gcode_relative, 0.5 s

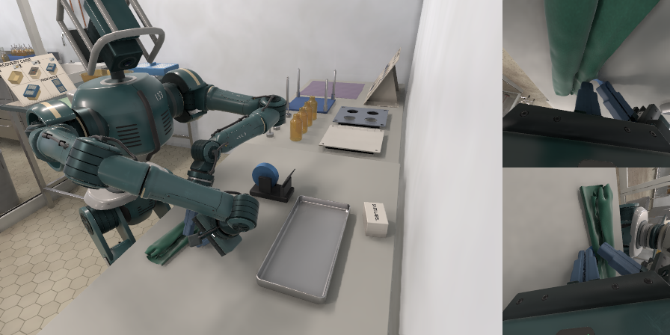R 416 -98 897, -71 -4 -70, -69 -9 72, 2. L 377 -98 910, 14 -56 -82, 97 24 0, 0. Base. Camera 933 -485 1440, -57 67 -48, 77 63 -5

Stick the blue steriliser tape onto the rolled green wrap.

T1 G91 G1 X0.0 Y0.0 Z0.0 A0.0 B0.0 C0.0 S3.3
T2 G91 G1 X-0.7 Y0.4 Z-9.3 A0.0 B0.0 C0.0 S1.9
